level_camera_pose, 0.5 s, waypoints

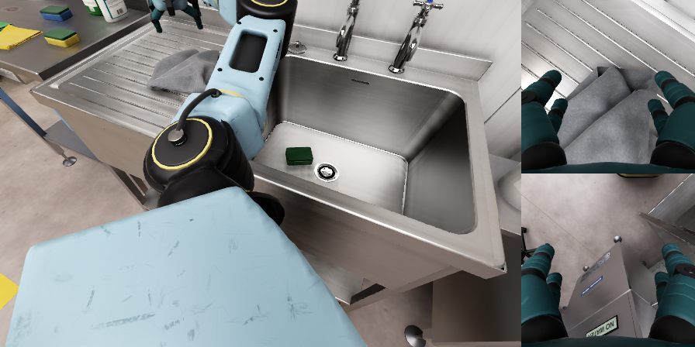R 427 267 -177, 0 100 0, -34 0 94, 112, tips 19 -66 131, 19 66 131, -19 66 131, -19 -66 131. L -236 275 751, -11 80 59, 98 0 19, 100, tips 19 58 131, 19 -58 131, -19 -58 131, -19 57 131. Camera 1300, 0 80 59, 100 0 0
R607567206500600500466500594112t500500500i500500500m500500500r500500500 L441569438489580559598500519100t500500500i500500500m500500500r500500500

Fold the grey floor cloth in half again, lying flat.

L455576442490577563599500516099i500500499m500500499
